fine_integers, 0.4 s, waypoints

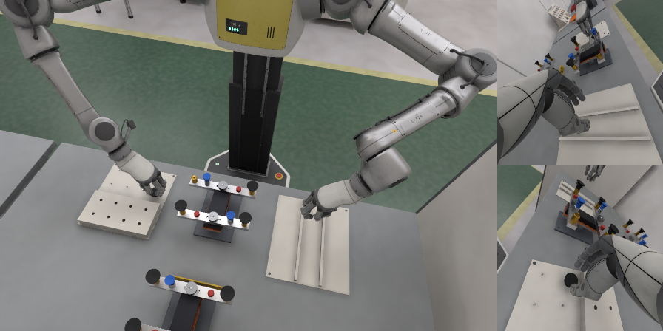R 529 -220 59, 0 0 -100, 34 94 0, 36, tips 14 25 134, 26 76 136, 7 77 136, -11 43 71. L 540 295 134, 0 0 -100, -37 93 0, 40, tips 14 -23 134, 26 -79 135, 7 -79 135, -11 -43 71. Base. Camera 968 138 860, -59 -8 -80, -20 98 5
52919,-22029,5931,-5471,-30935,-9,3553,1429,2459,13421,2564,7606,13555,676,7658,13566,-1078,4322,7125,54010,29478,13405,-5984,30816,-8,3959,1404,-2296,13398,2602,-7873,13544,712,-7877,13513,-1100,-4321,7128,0,0,0

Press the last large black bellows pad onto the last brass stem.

52778,-22146,2932,-5474,-30932,-14,4378,1379,2109,13421,2564,8006,13555,676,8008,13566,-1079,4321,7135,54011,29456,13412,-5985,30815,-10,3955,1422,-2304,13400,2602,-7878,13542,712,-7882,13510,-1099,-4320,7138,-5,-1,1
